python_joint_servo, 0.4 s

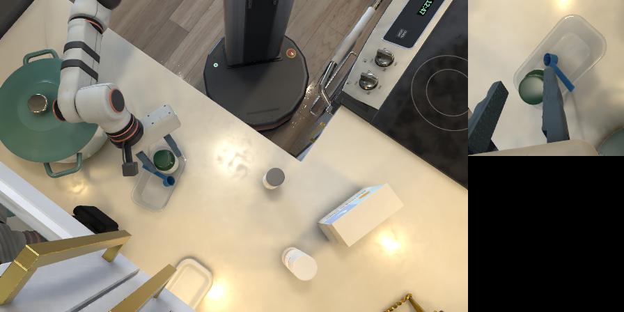R joints 14 63 81 -102 73 -33, 482 -371 127, 47 20 -86, 40 -92 0, 54. Torso joints 867. Camera 617 -210 936, -15 3 -99, 16 99 0
arm.servo_j([0.240, 1.103, 1.407, -1.787, 1.281, -0.582])
arm.gripper.move(0.054)
torso.move(0.867)

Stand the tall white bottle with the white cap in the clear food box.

arm.servo_j([0.430, 0.922, 1.491, -2.006, 1.270, -0.343])
arm.gripper.move(0.073)
